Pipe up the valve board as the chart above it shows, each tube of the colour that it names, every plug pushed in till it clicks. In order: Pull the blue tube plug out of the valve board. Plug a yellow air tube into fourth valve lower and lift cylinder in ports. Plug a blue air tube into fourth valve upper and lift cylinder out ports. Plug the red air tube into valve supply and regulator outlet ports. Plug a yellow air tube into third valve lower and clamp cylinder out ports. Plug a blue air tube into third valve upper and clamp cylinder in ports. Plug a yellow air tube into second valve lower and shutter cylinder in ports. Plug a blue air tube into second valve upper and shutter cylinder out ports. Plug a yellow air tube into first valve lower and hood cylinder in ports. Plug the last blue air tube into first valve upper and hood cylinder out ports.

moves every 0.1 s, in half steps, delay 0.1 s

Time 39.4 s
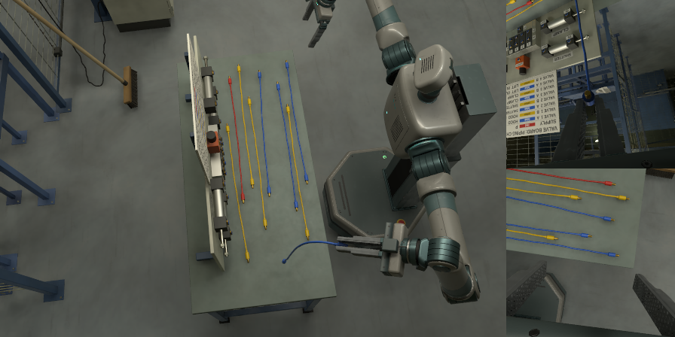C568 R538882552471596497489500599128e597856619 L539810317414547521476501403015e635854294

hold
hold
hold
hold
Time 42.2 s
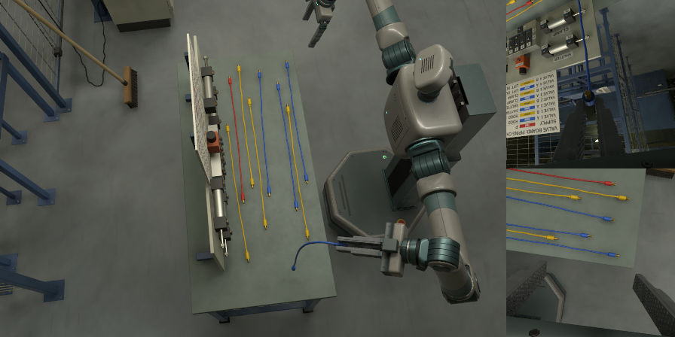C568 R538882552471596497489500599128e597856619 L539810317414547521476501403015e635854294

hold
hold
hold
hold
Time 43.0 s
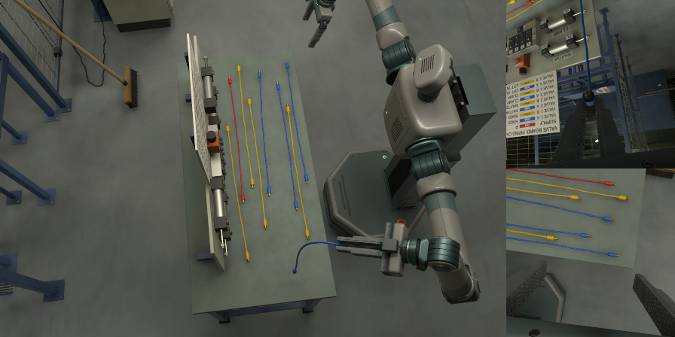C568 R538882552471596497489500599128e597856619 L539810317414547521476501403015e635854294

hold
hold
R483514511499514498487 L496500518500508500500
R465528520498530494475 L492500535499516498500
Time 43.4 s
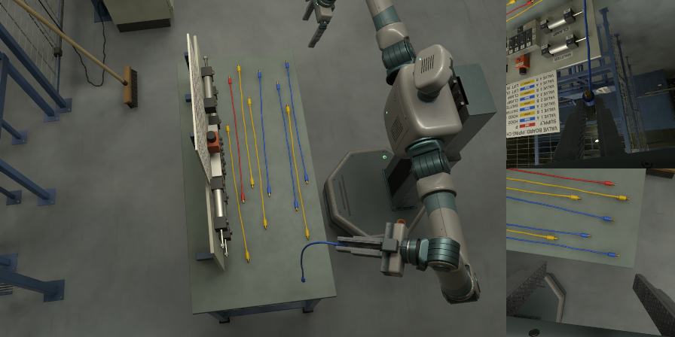C568 R538882552471596497489500599128e597856619 L539810317414547521476501403015e635854294

R451540528497540492500 L487502548499522498500
R445544531497544492487 L484502554497524500500
R445546531497546492500 L486502554497524500500
R447544529497546492487 L489500554498526501500
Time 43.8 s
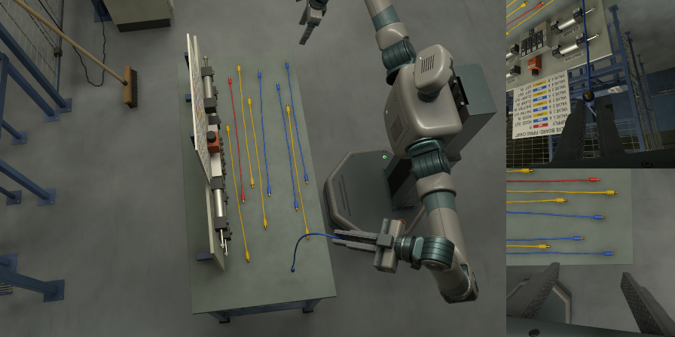C568 R530887556475597500508502600090e594856618 L537811323417548530466500406015e632853294

R447542529497546492500 L489500560499528498500
R447542529497544492488 L485502568499532498500
R447544529497544492500e473492488 L478504581498538497500
R447546529497544492487e473490488 L475504591498544497500
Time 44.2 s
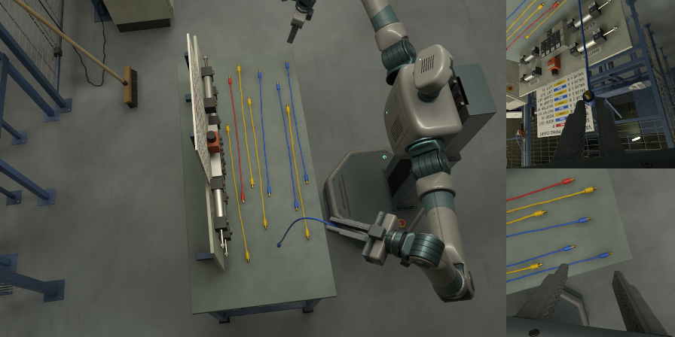C568 R520896561482598505537503593065e588856616 L534812334425549543450499414015e627850295

R447544529498546494500 L474504599498548497500
R447544529498546494488 L475504601497548500500e445468518
R447542529498546494500 L476506603497548500500e440468521
R447542529497544492487 L476506603498548497500
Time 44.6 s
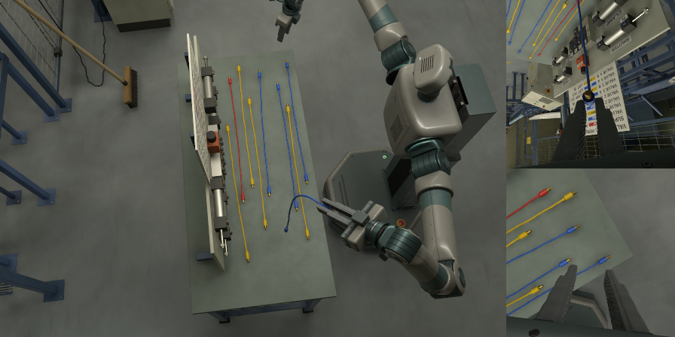C568 R512902565487599507558502582040e584854614 L530813348438551559431499428015e620846297

R448542528495544494500 L476504603498548497500
R450540527496542495500 L476506603498544497500
R466530519498530497500 L476506605499540498500
R482514509 L477506610499534498500
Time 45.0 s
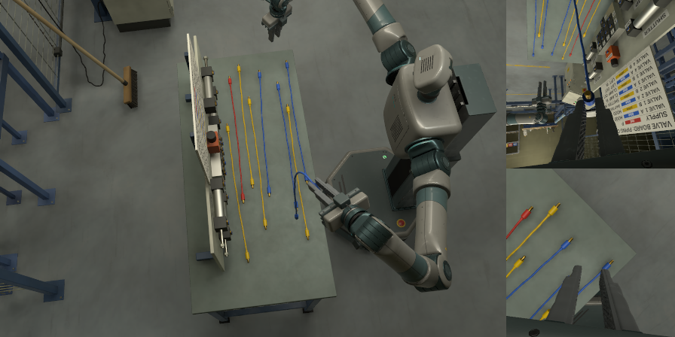C568 R503910570494600507577500564027e578854611 L525814365457554572414499449015e609841302

R497502502500506500500 L479506613499530498500e431474539
L481504614500526500500
L479506616500524500500
L476508615499522498500
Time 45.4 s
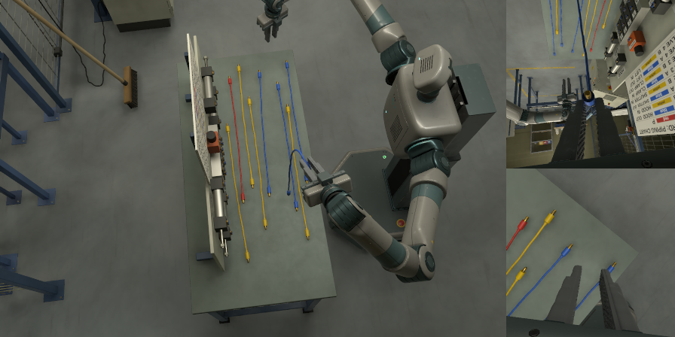C568 R500912571495600507581500558027e576854610 L521815384471555578406500466015e597837308

L474508619499520498500
L477506623500516500500e435472554
L478506627500512500500e441474554
L479506629
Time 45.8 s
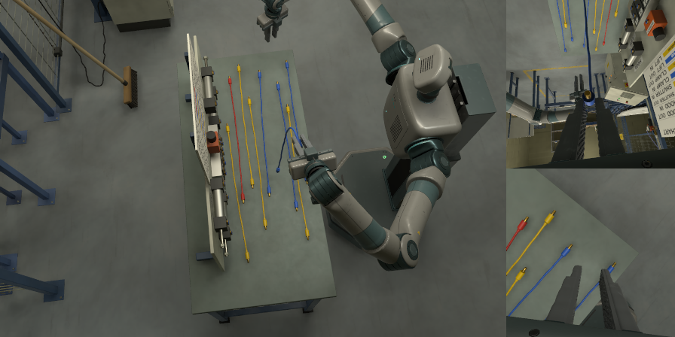C568 R500912571495600507581500558027e576854610 L516817403482556581403500478015e585833316

L479508631
L476510628501500502500
L479514619
L482520603
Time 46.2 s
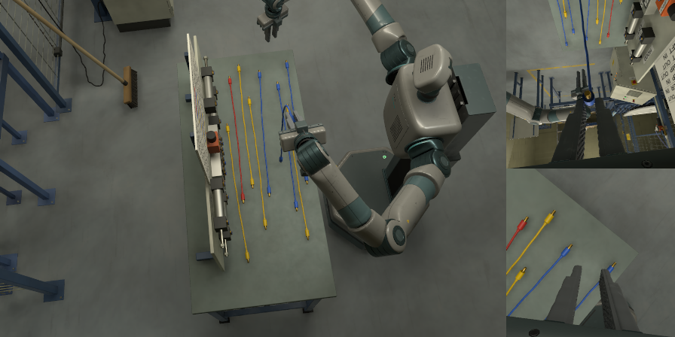C568 R500912571495600507581500558027e576854610 L512818425484557581402500481015e576829326

L488526581e468490538
L492528557e477498526
L496524534
L500518516
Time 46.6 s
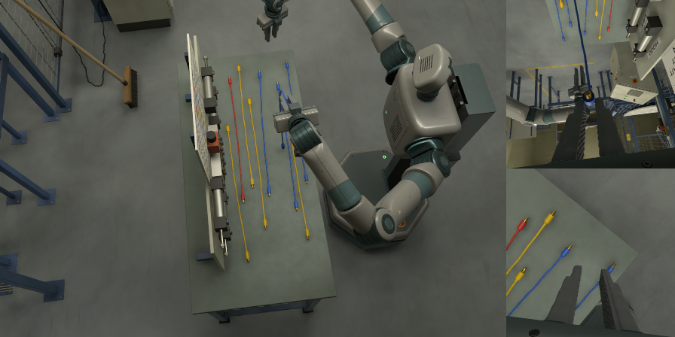C568 R500912571495600507581500558027e576854610 L508823441484556581402500480015e571827332

L501510504
hold
hold
hold
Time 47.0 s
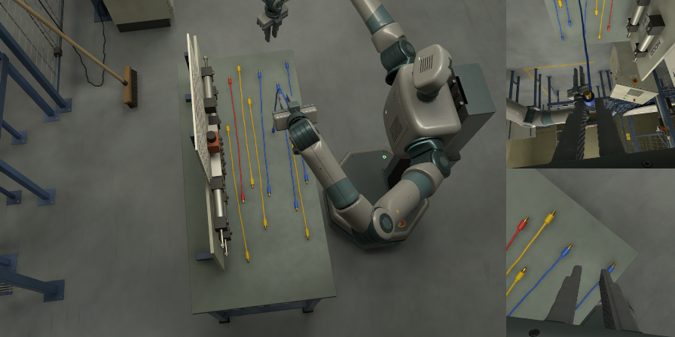C568 R500912571495600507581500558027e576854610 L508825443484556581402500480015e570827333

hold
hold
hold
L505498493
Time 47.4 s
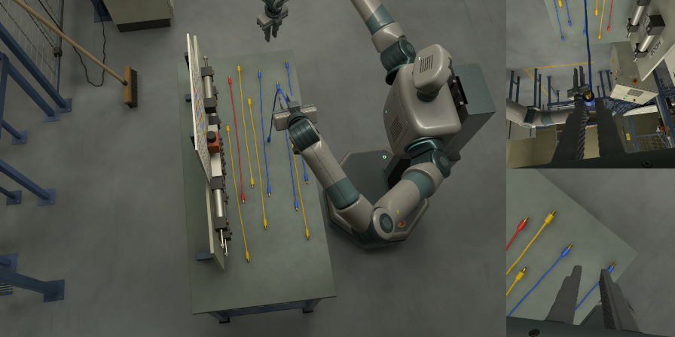C568 R500912571495600507581500558027e576854610 L508825443484556581402500480015e570827333

hold
hold
hold
hold
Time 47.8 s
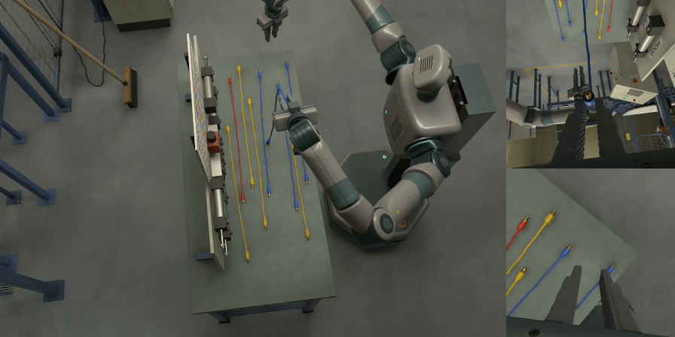C568 R500912571495600507581500558027e576854610 L508825443484556581402500480015e570828332

hold
L502504493
L504510486
L508520471
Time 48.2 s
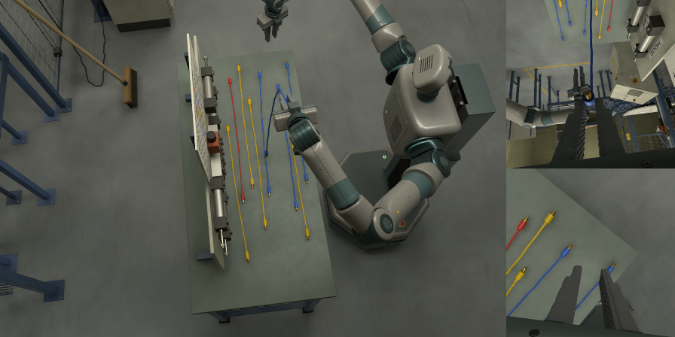C568 R500912571495600507581500558027e576854610 L508826443484556581402500480015e570828332

L513528452
L517534428
L523536406
L525536389
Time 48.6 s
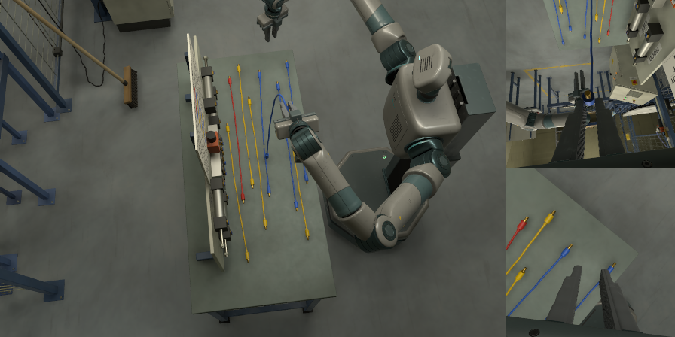C568 R500912571495600507581500558027e576854610 L509830436483556581402500480015e573832327

L527538379e554548432
L527540377e558548434
L529542375e560550437
L527546377e559552443
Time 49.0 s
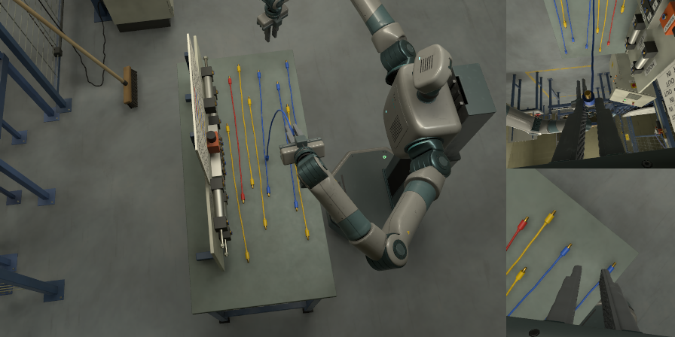C568 R500912571495600507581500558027e576854610 L513836417483555581402500480015e582840315

L527550379
L525558383
L526566388
L526574391
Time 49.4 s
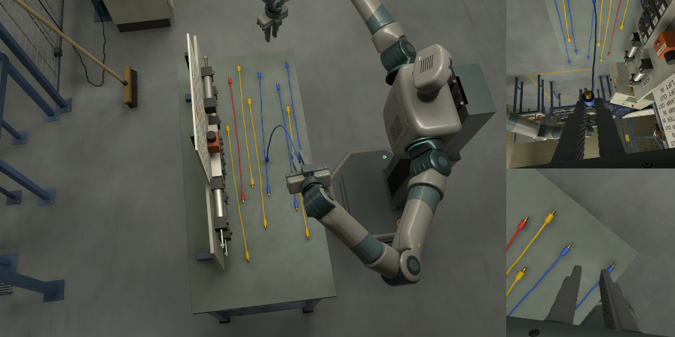C568 R500912571495600507581500558027e576854610 L517845397483555582402500480015e593849305

L524580395
L522586399
L523592403e559548471
L521596407e557544475
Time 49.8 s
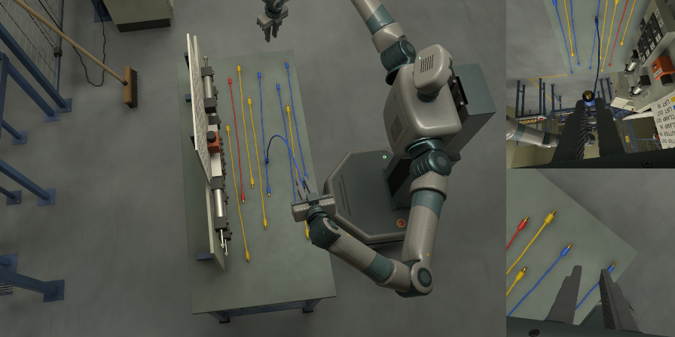C568 R500912571495600507581500558027e576854610 L521858379483555582402500480015e603860298

L522600411e557542478
L520604415e552540482
L520606418
L518608420
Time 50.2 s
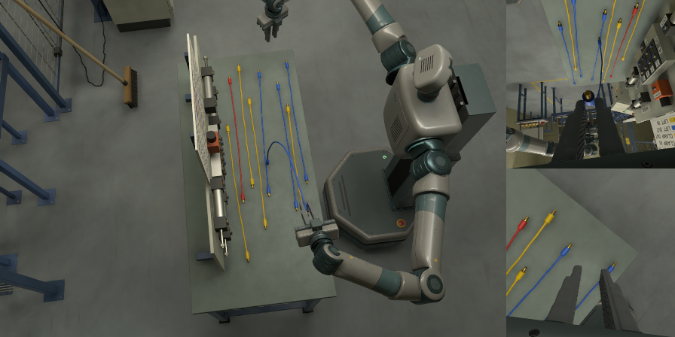C568 R500912571495600507581500558027e576854610 L524874364483555582402500480015e614867294

L518612422
L517614428
L516616434
L516618436
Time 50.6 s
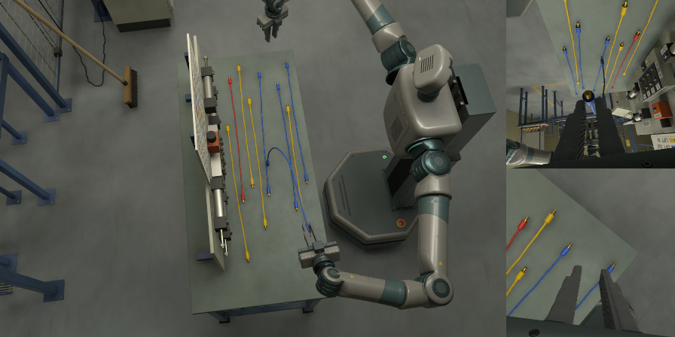C568 R500912571495600507581500558027e576854610 L527893351484555582402500480015e621873292

L515620438
L515620438
L514620440
L512616444
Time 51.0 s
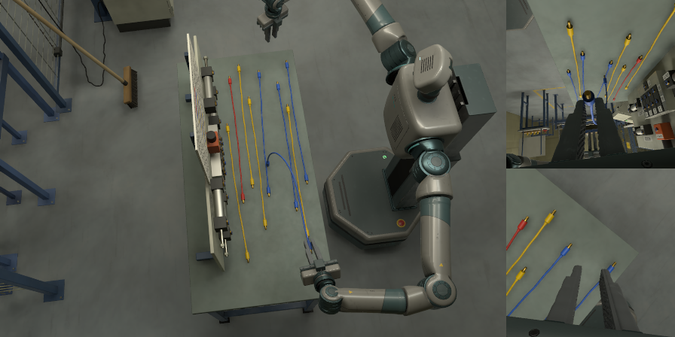C568 R500912571495600507581500558027e576854610 L529913340484555582402500480015e625878292

L513612449
L511608453e483516501
L511606456
L511602459
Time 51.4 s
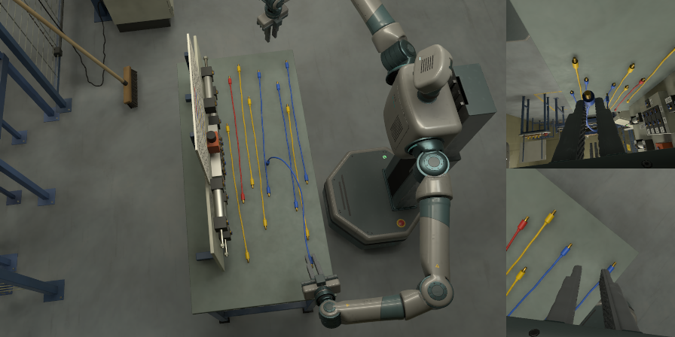C568 R500912571495600507581500558027e576854610 L531933331484555582402500480015e624882292

L510600461
L510588464
L508572471
L507556477
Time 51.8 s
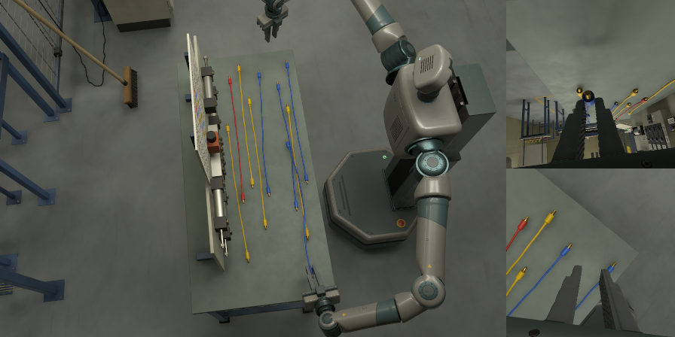C568 R500912571495600507581500558027e576854610 L532950324484555582402500480015e621885293

L506548482
L505542483
L506540485
L504534486
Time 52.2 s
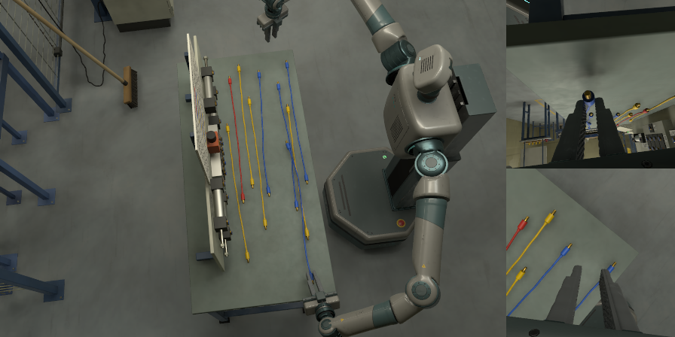C568 R500912571495600507581500558027e576854610 L533959321484555582402500480015e618888293

L504528489
hold
hold
L502500499
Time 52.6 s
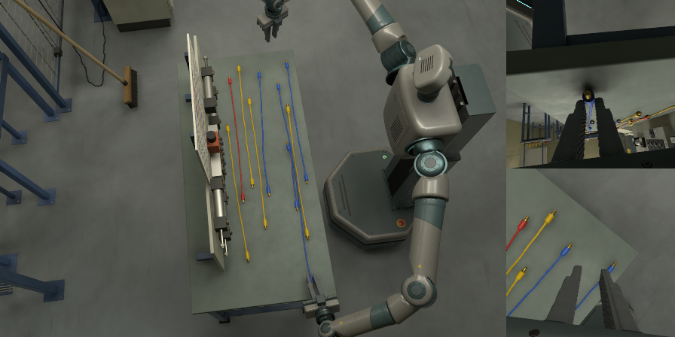C568 R500912571495600507581500558027e576854610 L533964319484556582402500480015e616891294

hold
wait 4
R500500503
hold
hold
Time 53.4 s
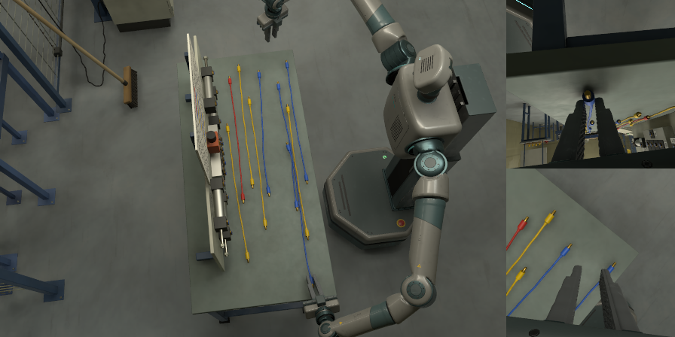C568 R500912571495600507581500558027e576854610 L533964319484556581402500480015e615891294

hold
hold
L503500500500500500510
L503500500500500500509
hold
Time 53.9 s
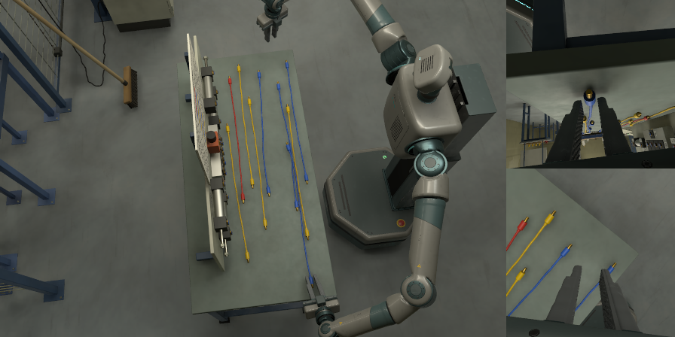C568 R500912571495600507581500558027e576854610 L533965318484556582402500480024e615891294

hold
R497502487502500503500 L500478503497500500500
R485510461508500507500 L497442505494500499500
R474518434513500510503e452474464 L487420510487502500500
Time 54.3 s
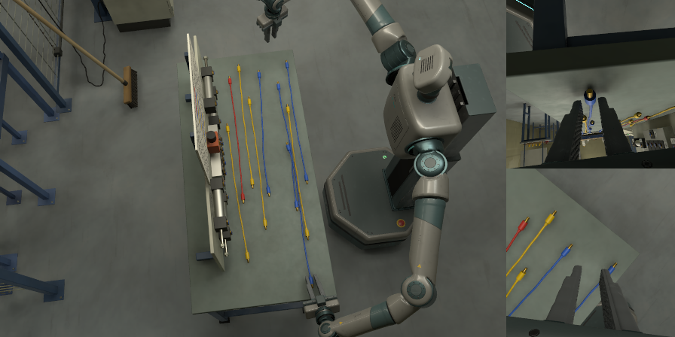C568 R499912570494600508581500558027e576854610 L533963319484556581402500480024e616891294

R467522419516500510500e437468453 L478426517478504502500
R466524415517500512500e431468445 L466448524468504502503
R463524414516500513500e430470440 L457468529460506501500
R464524416516500513500 L449480532454506500500e470468504
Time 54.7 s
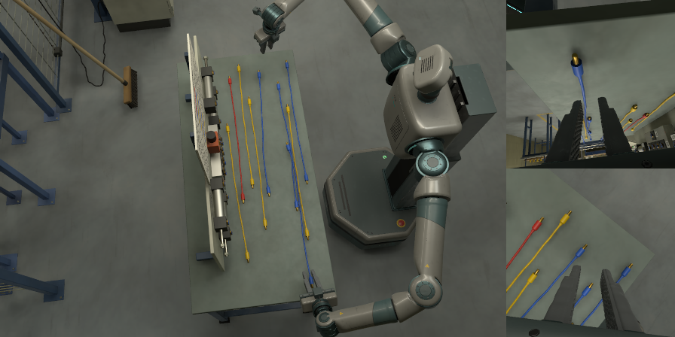C568 R494916557489598517581499558030e567849603 L529952321485566573402497482024e619885293

R466522415514500512500 L448484534453508502500
R466522415514500512503 L448486534453508502504
R466522415516500513500 L448486534452506500500
R465522413516500513500 L448486534452506500500
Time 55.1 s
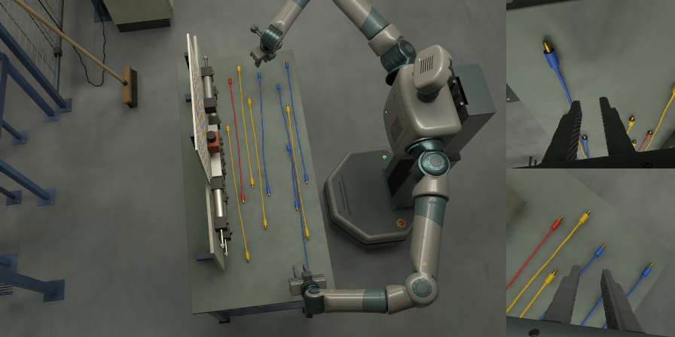C568 R487920541481594527582500558033e552844588 L519950327488585551401493489028e611879294

R465522413516500513500 L446484532450506501500
R466522415516500513500 L446484532450508501500
R466522415517500512500e430492395 L446482532450508501503
R464522416517500512500e433494390 L446482532452508500500
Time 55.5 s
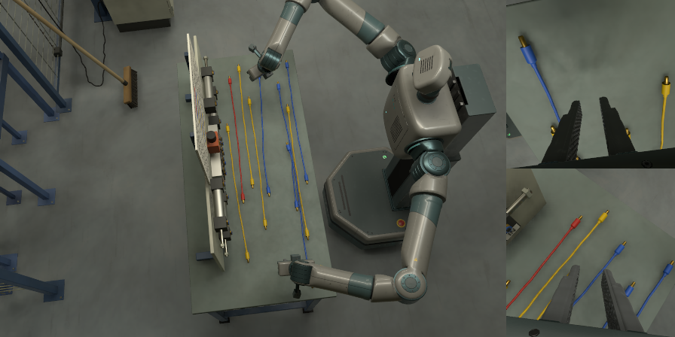C568 R481924528475590535582500558033e543843577 L511948332490595528401491494031e603876297

R466522415516500513503e438496386 L446480532453508502500
R466522415516500513500e444504387 L446480532453508502500
R466520415516500513500 L446478532450506501500
R466522415516498513500 L446478532450506501500
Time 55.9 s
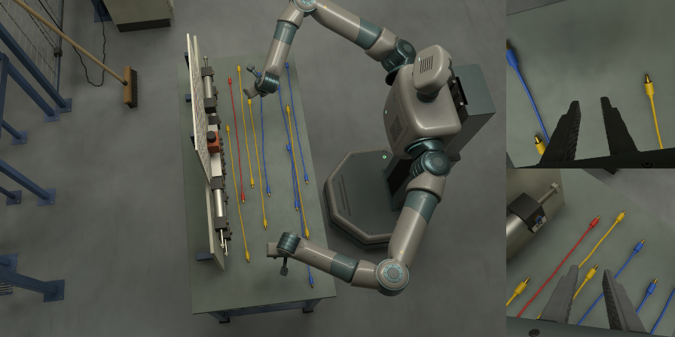C568 R474928512469584545582500557036e531842554 L500945337490600499400490502031e585869305

R465520413516498513500 L446476532450506501503
R466522415516500510500 L446476532450508501500
R466520415516500513503 L446474532450508501500
R466522418516500513500 L446474532450508501500
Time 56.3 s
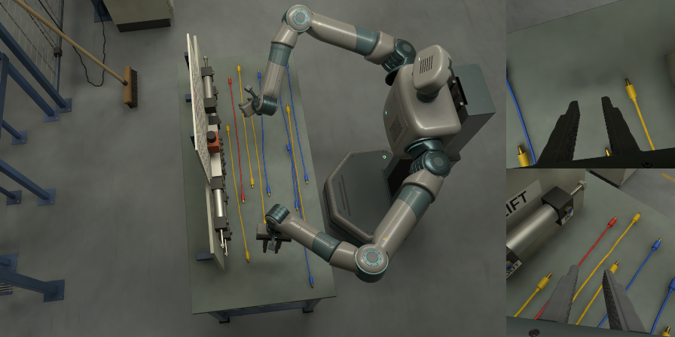C568 R469932499464578552582499557036e525845539 L492942342490596474401491508034e573865313

R465524423514498512500 L446474532452508500500
R463532437513498510500 L446478532452508500500
R462542458512500509500 L447486529453506502503e415488605
R461552477509500508500 L450504524456506502500e421502603
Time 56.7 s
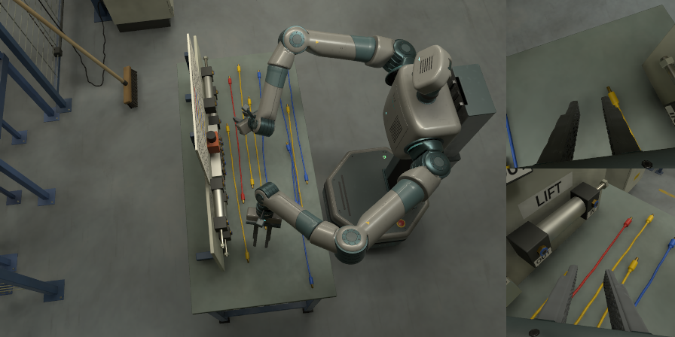C568 R463937486460571558582499557039e521851520 L483939346488585449401495514034e558861328

R459558489509500508500 L453530514458506502500e431526593
R458562495508498507500 L457556506463506501500
R456564496508498507500 L458576498464506500500
R465552497 L466570496473506501500
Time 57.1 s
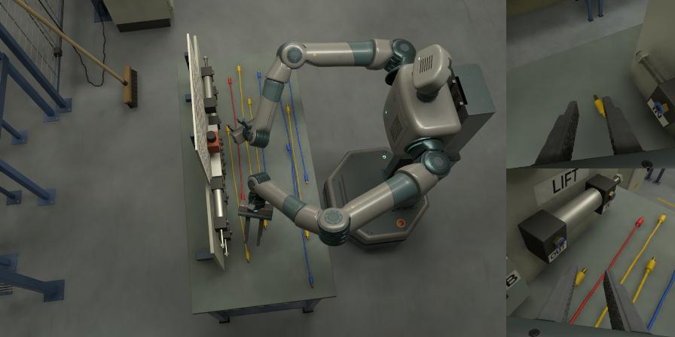C568 R455947484458566562582499557039e520860510 L475945348486571431402498518037e547863343

R479532499 L480544498483504501500
hold
hold
hold
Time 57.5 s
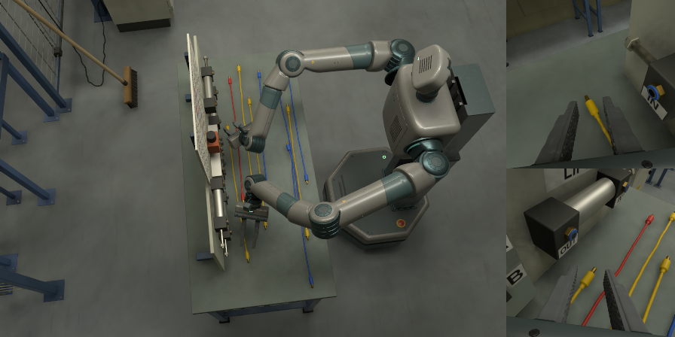C568 R451952484457564563582500557039e519867506 L471952348485564425402500520037e542871351

hold
L501500502
hold
R502498503 L502498503
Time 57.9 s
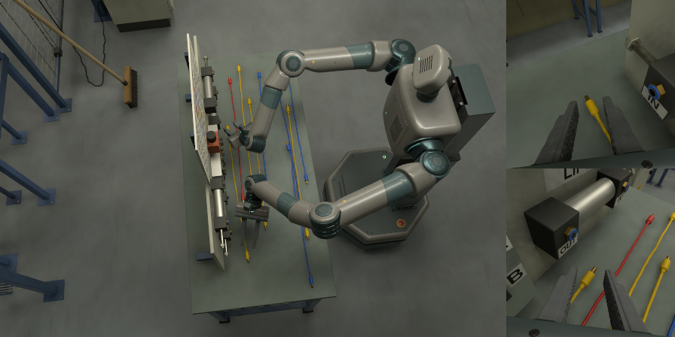C568 R451952484456564563582500557039e519867506 L471953348485564425402500520037e542871351

L501498504
hold
hold
L501498504
hold
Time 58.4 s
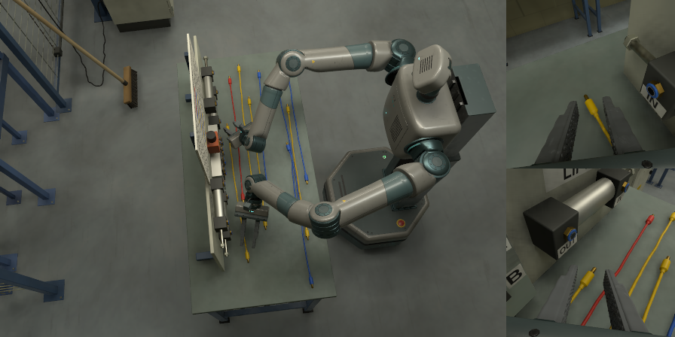C568 R452952484456564563582500557039e519867506 L471953348485564425402500520037e541871351

hold
R494516512
R489536521501498502500e496544511
R485550530e494560515
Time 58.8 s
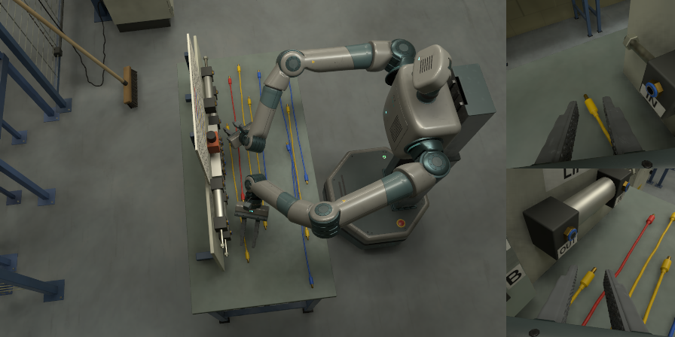C568 R451954485456564563582500558039e519869507 L471953348485564425402500520037e541871352

R487550528e495560517 L501498502
R490542520e498548507
R496534511e500536500
R501528504e500528490
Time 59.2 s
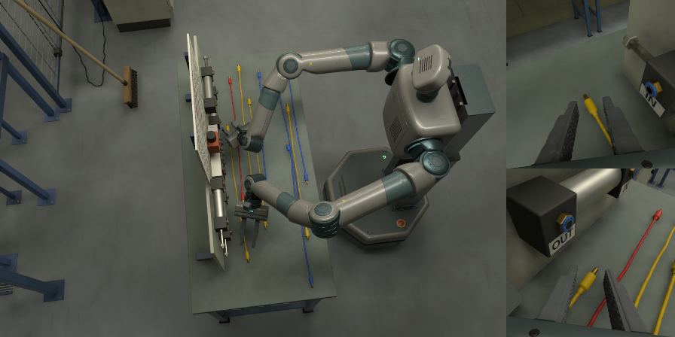C568 R448962488456564563582500558039e518875509 L471953348485564425402500520037e541871351

R501524502e502522493
R501516502
R501508502
hold
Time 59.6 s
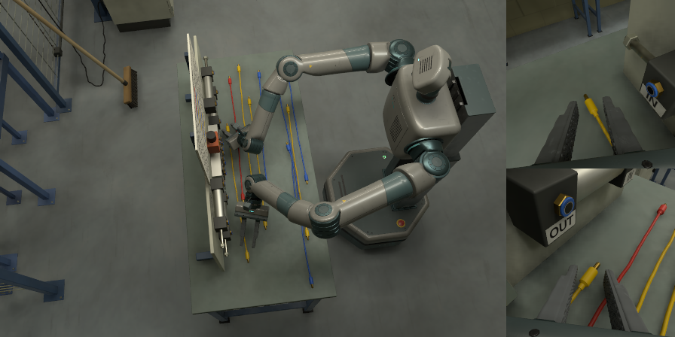C568 R448966489455564563581500558039e518879508 L471953348485564425402500520037e541871351

R504500502498500501461
hold
hold
hold
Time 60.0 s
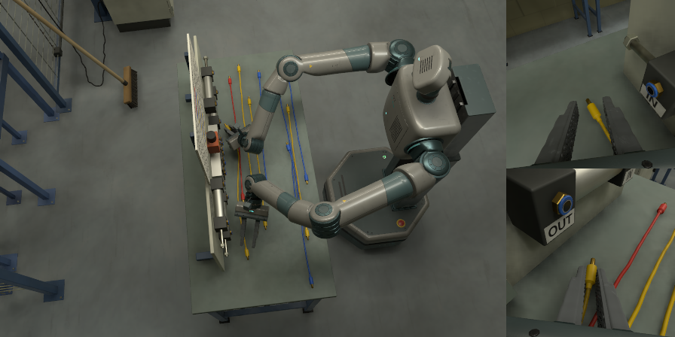C568 R449966489455564562581501558015e518879508 L471953348485564425402500520037e541871351

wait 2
L499516488
L494534477498498501500
L491546469
L491546472500498500500
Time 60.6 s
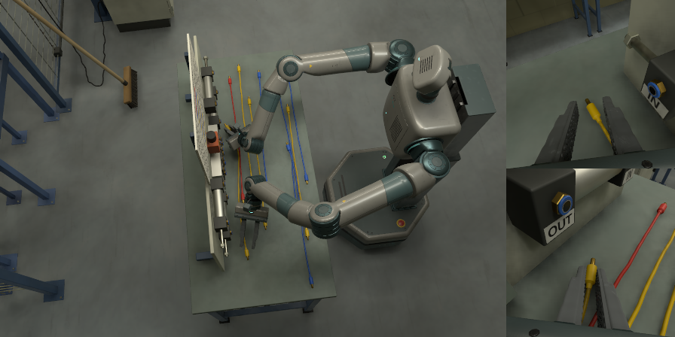C568 R449966489455564562581501558015e518879508 L470955347485564425402500520037e541873351

L494538482
R501496502 L498532491
R509476498 L500528497
R516454498 L503524500
